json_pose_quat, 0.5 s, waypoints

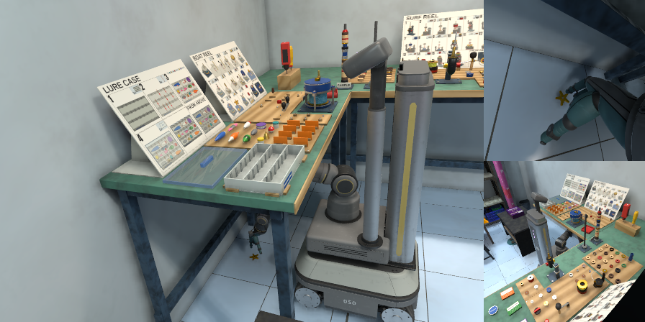R 476 23 110, -13 27 -95, 77 -58 -27, 61, tips 13 -11 103, 13 88 104, 5 37 62. Base. Camera -116 1249 1223, 40 -82 -42, -91 -39 -11
{"arm": {"position": [0.476, 0.023, 0.110], "rotation": [0.153, -0.889, -0.431, 0.000], "gripper": 0.061, "thumb": [0.013, -0.011, 0.103], "index": [0.013, 0.088, 0.104], "middle": [0.005, 0.037, 0.062]}, "base": [0.000, 0.000, 0.000]}

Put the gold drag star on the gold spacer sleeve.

{"arm": {"position": [0.459, 0.015, 0.097], "rotation": [0.159, -0.943, -0.278, 0.087], "gripper": 0.060, "thumb": [0.013, -0.010, 0.104], "index": [0.013, 0.089, 0.104]}}
